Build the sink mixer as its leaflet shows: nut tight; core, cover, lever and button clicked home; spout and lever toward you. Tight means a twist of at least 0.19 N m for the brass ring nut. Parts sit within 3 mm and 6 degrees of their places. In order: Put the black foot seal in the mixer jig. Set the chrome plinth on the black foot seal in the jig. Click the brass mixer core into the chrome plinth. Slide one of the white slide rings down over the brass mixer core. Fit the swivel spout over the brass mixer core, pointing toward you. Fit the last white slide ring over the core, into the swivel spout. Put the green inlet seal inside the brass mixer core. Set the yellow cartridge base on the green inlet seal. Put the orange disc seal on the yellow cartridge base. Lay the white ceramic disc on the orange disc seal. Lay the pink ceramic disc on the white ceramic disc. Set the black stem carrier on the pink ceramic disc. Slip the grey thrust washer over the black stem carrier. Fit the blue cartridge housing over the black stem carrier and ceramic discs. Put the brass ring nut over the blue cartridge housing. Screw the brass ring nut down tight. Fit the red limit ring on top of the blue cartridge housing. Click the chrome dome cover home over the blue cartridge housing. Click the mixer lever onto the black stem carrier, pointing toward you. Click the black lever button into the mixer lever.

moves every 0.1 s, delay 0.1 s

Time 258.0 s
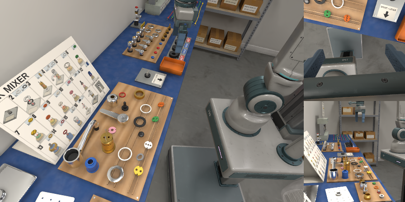C549 R531581396502600498500502600110e610509359

hold
R498499498500502500500
R495498494500504500461
R492501489500508500500
R490507486500513500500
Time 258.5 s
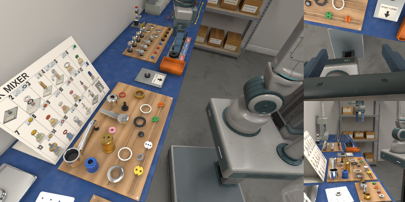C549 R529581393502600498507502600071e609509359

R489513485500517500500
R488516485500518500500
R488517485500518500500
R489518485500518500500
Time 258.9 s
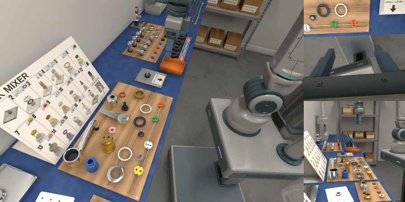C549 R525586387502600498529501596071e606509359

R489519485500518500500
R488521485500518500500
R487522485500519501500
R488522485500519501500
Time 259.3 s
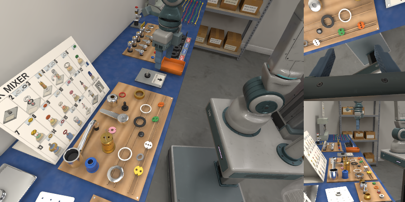C549 R520595381502600498554501584071e601510360

R489522485499518500500
R489523486499518500500
R489524487500518500500
R490525486500518500500
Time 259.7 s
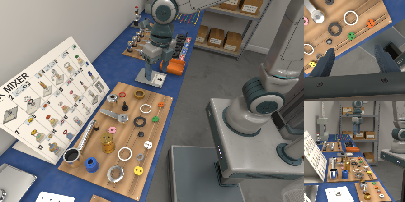C549 R515605374501600497575501566071e594511360

R490526486500518501500
R489527486500519501500
R490527487500518500500
R490528487500518500500
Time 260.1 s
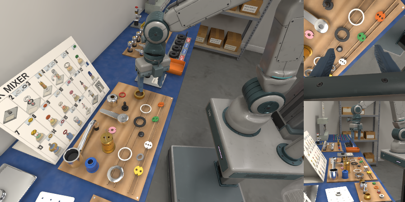C549 R511616367500600497590501543071e586513360

R491529488500518500500
R491531488500518500500
R491533488500519501500
R492535489500519501500
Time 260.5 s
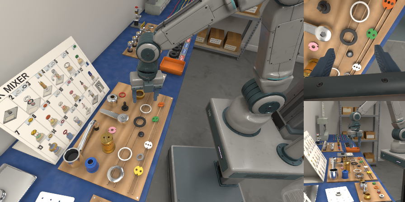C549 R507629361499600498599501517071e575516358

R493537491500518500500
R494539492500517500500
R496536495500513501500
R499529497500507501500
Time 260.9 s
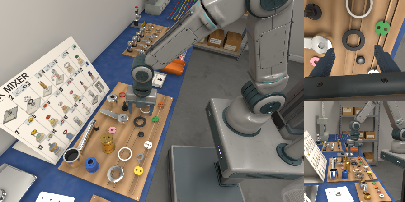C549 R503646357499600498600501490071e563522355

R500520499
R500512500
R500505501
R500501501
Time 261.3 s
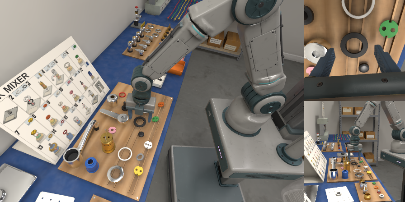C549 R503654356498600498599502486071e557526354

hold
hold
R500505500
R500510500
R499512500
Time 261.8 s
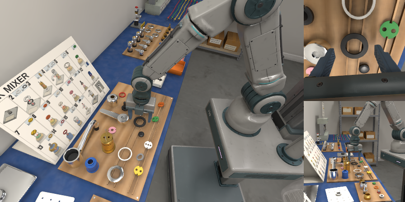C549 R503654356498600498599502487071e556527354

R500509500
R500506500
R500505500
hold
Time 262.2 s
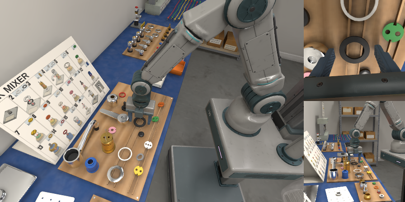C549 R503659356498600498599502487071e554529354

hold
R500499500500500500479
hold
hold
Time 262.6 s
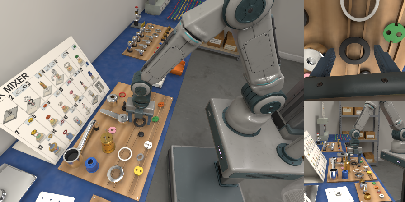C549 R503659356498600498599502487056e553529354

hold
hold
R500500501500500500494
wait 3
R501492500
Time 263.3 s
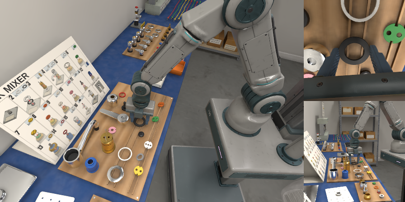C549 R503659357498600498599502487054e553529354

R501482503
R501473514
R502469528
R503473541
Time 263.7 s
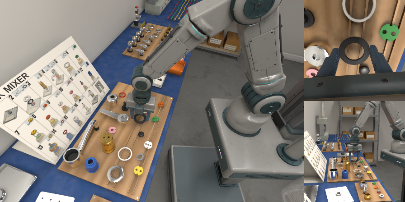C549 R503652359498600498599502487054e558526355

R503480549
R503487554
R503490555
R504493556
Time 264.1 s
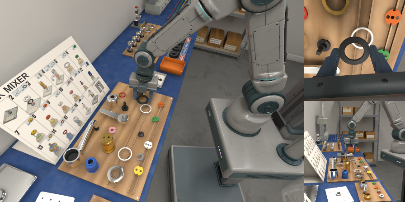C549 R505643379498600498599502487054e564522363

R504496556
R503499556e497506527
R503500556
R503502556
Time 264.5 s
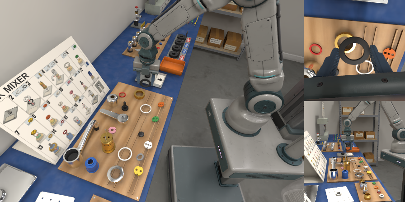C549 R507641403498600498599502487054e564524374

R503504554
R503509552
R504512548500500500500
R503514535
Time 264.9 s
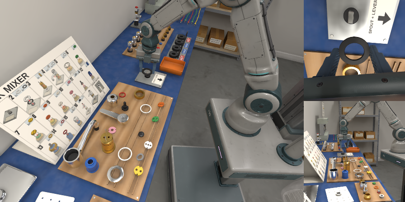C549 R509644429498600498599501487054e560530388

R501514520
R500512508
R499509502
R500504500
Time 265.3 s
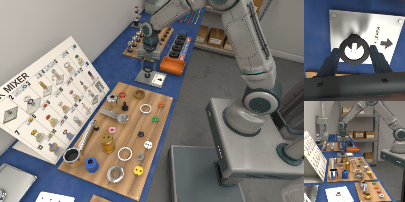C549 R510649437498600498599502487054e558534392

hold
hold
R500502500500500499500
R500504500500500497500
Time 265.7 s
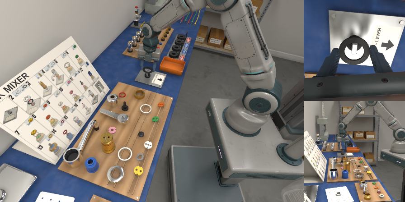C549 R510650437498600498599502487054e557534392

R500505499
R500506499
R501509500
R501512500
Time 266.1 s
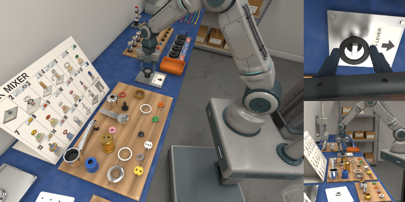C549 R510652437501600498599499487054e555536393

R500514500
R500514500
R500512500
R500509500
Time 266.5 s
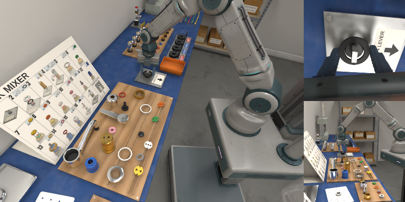C549 R510658437501600498599499487054e553538394

R500506500
R500504500
hold
hold
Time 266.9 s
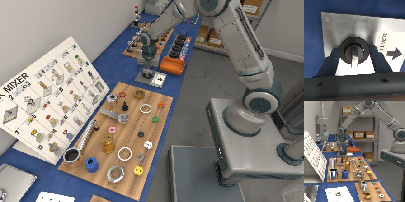C549 R510660437500600498599500487054e552539395

R500500500500500500500
hold
hold
hold
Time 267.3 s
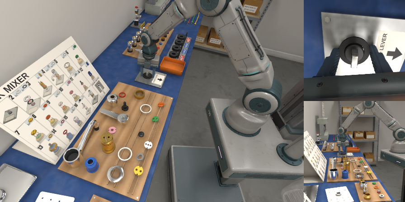C549 R510660437500600498599500487054e553539395

R500500500500500500514
R500500500500500500510
hold
hold
R500497500500500499500
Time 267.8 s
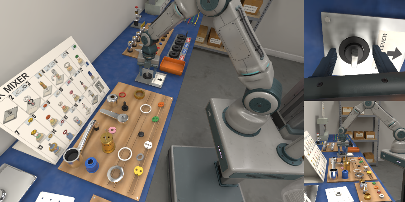C549 R510660437500600498599500487064e553539395

R500490499
R499480494
R498470483499501500500
R496465472499501500510
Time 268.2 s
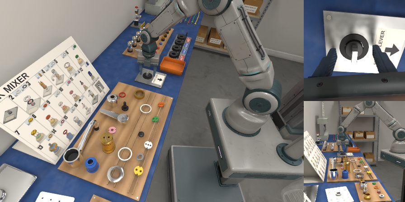C549 R510656436501600498599499487064e554537393

R494466463500501500500
R493469457500502500500
R493473453500502500500
R493477451500502500500
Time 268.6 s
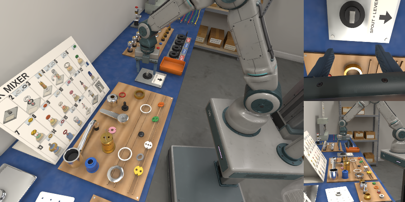C549 R507642421500600497599500484074e560528382

R492481450
R492483449500502500500
R492485449
R491485448500502500500
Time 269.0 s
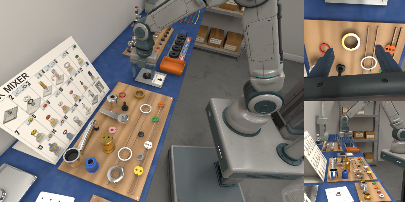C549 R503633400500600498598500482074e565522370

R491487448
R491488448499502500500
R491490448499502500500
R491491448500502500500
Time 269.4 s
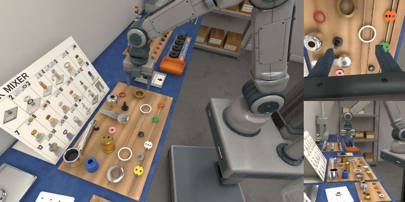C549 R499627377500600498598500479074e568520361

R491492448500502501500
R492493447500502501500
R492495447500502500500
R491498446
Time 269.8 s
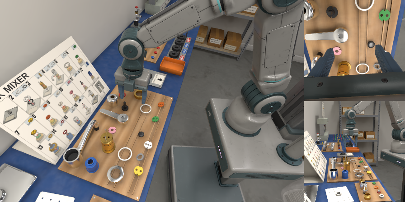C549 R495623354499600498597501476074e568520353

R491500446500502500500
R492502446e490507484
R492505447499502501500
R492510449499502501500
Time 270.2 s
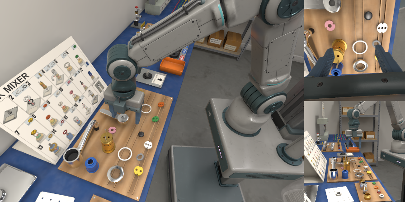C549 R490623331499600498596500473074e564522345

R492514450500502501500
R492520452
R493530458500501500500
R494538467
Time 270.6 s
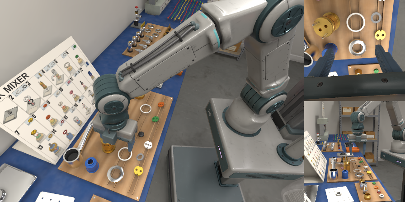C549 R486631307498600499596501471074e555531333

R496543479499501501500
R498541489499501501500
R500531497
R500521500
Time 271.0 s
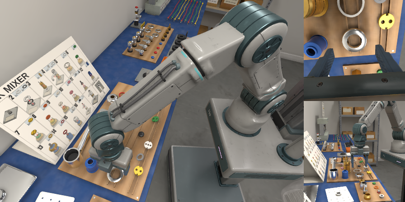C549 R484646299498600498595501469074e550538328

R500514501
R500508501
hold
hold
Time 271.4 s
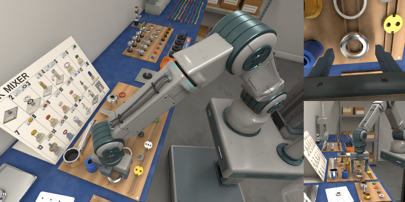C549 R484653299498600498595501469074e547541327

R500500500
hold
R500502500
R500506500
R500510500
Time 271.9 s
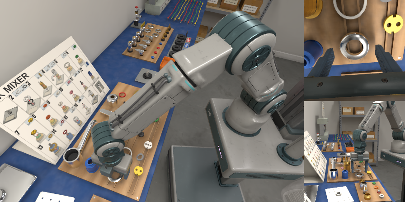C549 R484654299498600498595502469074e547541327

R500511500
R500508500
R500506500
R500504500
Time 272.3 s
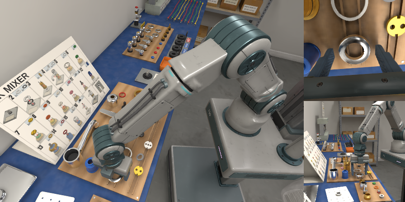C549 R484658299498600498595502469074e546543326

hold
hold
R501500501500500500480
hold
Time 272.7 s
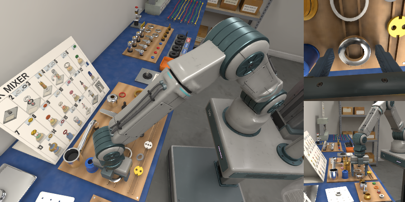C549 R484659299498600498595501469074e545543326

R500500500
hold
R500496500
R500488500500500500494
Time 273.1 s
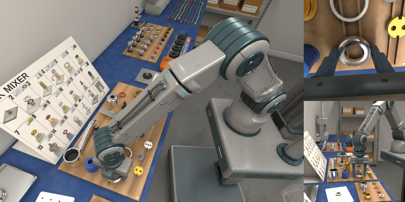C549 R484659299498600498595501469058e545543326

R500477501
R500463501
R500453503
R502450509
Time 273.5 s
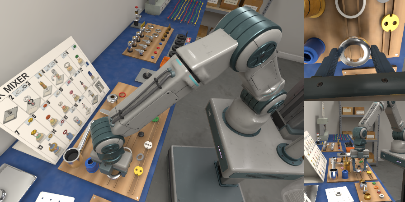C549 R484647299498600498595502469058e549539327

R504454520
R506464536
R507474547e516481528
R508482552e514483528
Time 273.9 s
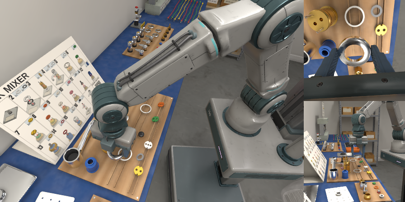C549 R487629310497600498595502469058e558529334

R508488554e514486525
R508491556e513488523
R508494556e511490522
R509496556
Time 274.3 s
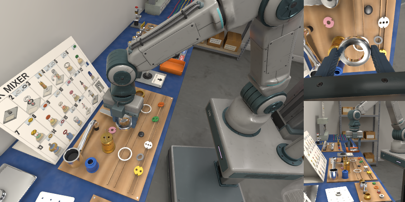C549 R490624334498600498595502469058e564523345

R509499556
R509500555
R509501555
R509501555
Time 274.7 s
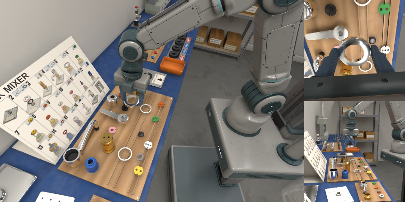C549 R495624358498600498595501469058e568519354

R509503556
R509505556
R510506556
R510508555
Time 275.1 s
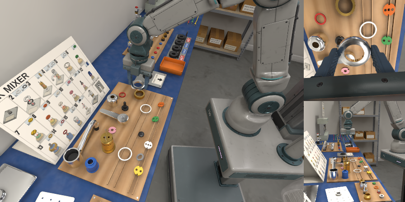C549 R499625382498600498595501469058e569519361

R509509555
R508511554
R509513554
R509515554
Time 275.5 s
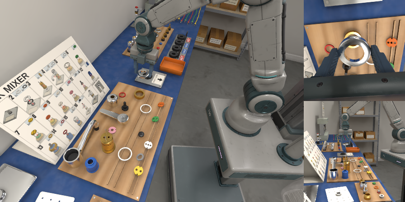C549 R504630405498600498595501469058e566521370

R509517553
R508521551
R507526547
R506534538
